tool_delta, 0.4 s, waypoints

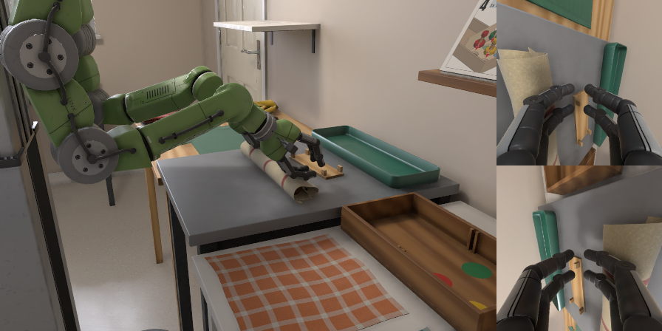R 141 357 927, 70 66 27, -62 75 -23, 14, tips 18 -15 147, 18 15 146, -18 14 146, -18 -15 147. L 59 357 1141, 70 66 27, 62 -75 23, 14, tips 18 15 147, 18 -15 147, -18 -15 147, -18 15 146. Base. Camera 414, -1 36 93, 100 2 0

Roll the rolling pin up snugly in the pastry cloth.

R501474532502500500501t500500499i500501500m500503501r500500500 L500527531497500500501i500498500m500499500r500500500 B500500500
